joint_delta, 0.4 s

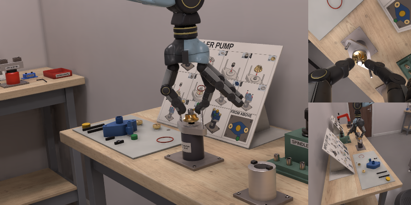R joints 74 80 73 84 102 -74 -148, 683 -455 1000, 0 0 -100, 91 -42 0, 21, tips 0 -23 176, 30 125 157, 0 21 178, -30 123 158. Torso joints 680. Base. Camera 226 -1652 1334, 28 93 -24, 95 -31 -8

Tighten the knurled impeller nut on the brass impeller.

R500505504500495497397499t500500500i500500500m500500500r500502499 B500500500
